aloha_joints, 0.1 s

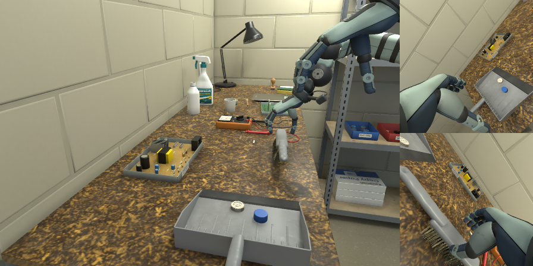R joints 105 39 78 110 70 24 -24, 528 -152 89, -2 -2 -100, 100 5 -2, 54, tips 12 6 104, 18 73 105, 3 73 105, -10 73 103. L joints 168 44 39 114 60 -18 -28, 470 260 312, 1 0 -100, -100 0 -1, 81, tips 13 10 103, 18 -89 104, 3 -89 105, -11 -90 102. Torso joints 731. Camera 555 720 394, 26 -90 -35, -96 -27 -2
[2.937, 0.768, 0.684, 1.994, 1.056, -0.307, -0.487, 1.00, 0.013, 0.010, 0.103, 0.018, -0.089, 0.104, 0.003, -0.089, 0.105, -0.011, -0.090, 0.102, 1.824, 0.677, 1.355, 1.926, 1.218, 0.425, -0.426, 0.67, 0.012, 0.006, 0.104, 0.018, 0.073, 0.105, 0.003, 0.073, 0.105, -0.010, 0.073, 0.103, 0.731]

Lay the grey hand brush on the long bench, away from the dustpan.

[2.938, 0.769, 0.684, 1.995, 1.056, -0.308, -0.487, 1.00, 0.013, 0.010, 0.103, 0.018, -0.089, 0.104, 0.003, -0.089, 0.105, -0.011, -0.090, 0.102, 1.990, 0.674, 1.296, 1.936, 1.227, 0.293, -0.395, 0.73, 0.012, 0.003, 0.104, 0.018, 0.076, 0.105, 0.003, 0.075, 0.105, -0.010, 0.076, 0.103, 0.731]
